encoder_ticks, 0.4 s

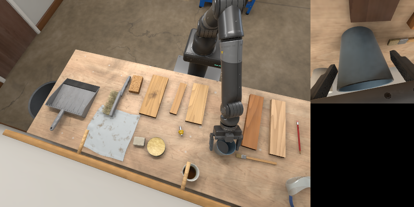R joints -10 30 10 99 -19 15 17, 725 218 938, 56 18 -81, -30 96 1, 110. Camera 928 5 1812, -35 -18 -92, -30 95 -8
1934,2395,2166,3179,1834,2224,2239,110

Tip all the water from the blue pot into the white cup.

1936,2394,2167,3180,1834,2224,2238,67
